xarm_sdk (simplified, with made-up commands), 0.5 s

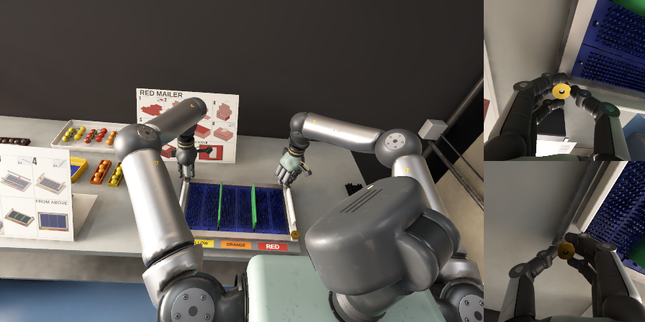R 628 -67 44, -7 0 -100, -51 86 3, 23, tips 0 -19 145, 23 10 145, 0 22 148, -23 11 145. L 628 329 42, -8 0 -100, -98 -20 8, 23, tips 0 17 143, 23 -5 141, 0 -24 147, -23 -5 141. Base. Camera -83 214 806, 73 -9 -68, -2 -99 11
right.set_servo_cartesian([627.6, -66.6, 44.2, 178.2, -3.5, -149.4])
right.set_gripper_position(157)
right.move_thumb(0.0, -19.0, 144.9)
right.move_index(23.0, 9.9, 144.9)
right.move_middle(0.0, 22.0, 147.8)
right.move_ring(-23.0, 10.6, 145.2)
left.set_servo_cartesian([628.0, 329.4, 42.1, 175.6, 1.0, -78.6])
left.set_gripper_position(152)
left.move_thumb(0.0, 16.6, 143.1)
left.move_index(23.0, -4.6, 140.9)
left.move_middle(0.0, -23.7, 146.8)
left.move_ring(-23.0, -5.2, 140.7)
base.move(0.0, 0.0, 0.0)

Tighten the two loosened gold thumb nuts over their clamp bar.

right.set_servo_cartesian([627.9, -66.4, 44.0, 178.2, -3.5, -149.4])
right.set_gripper_position(58)
right.move_thumb(0.0, -11.2, 143.0)
right.move_index(23.0, 10.0, 144.9)
right.move_middle(0.0, 11.0, 143.8)
right.move_ring(-23.0, 10.4, 145.3)
left.set_servo_cartesian([631.4, 331.9, 43.0, 176.9, -3.3, -141.1])
left.set_gripper_position(51)
left.move_thumb(0.0, -3.4, 134.0)
left.move_index(23.0, -5.2, 141.7)
left.move_middle(0.0, -3.3, 141.0)
left.move_ring(-23.0, -5.6, 142.5)
